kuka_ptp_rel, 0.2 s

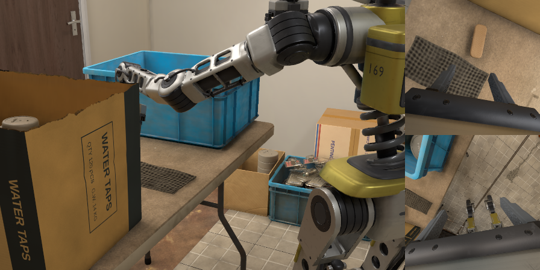R joints 100 7 -77 73 -84 106 -112, 465 8 379, 0 0 -100, 0 -100 0, 110. L joints 47 42 -25 48 30 -105 133, 444 535 108, -30 21 -93, 54 84 2, 69. Torso joints 449. Camera -835 703 597, 89 -29 -34, -31 -95 0

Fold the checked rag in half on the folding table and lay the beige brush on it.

L: PTP_REL {A1 0.00, A2 0.39, A3 -0.04, A4 -0.27, A5 -0.58, A6 -2.24, A7 1.22}
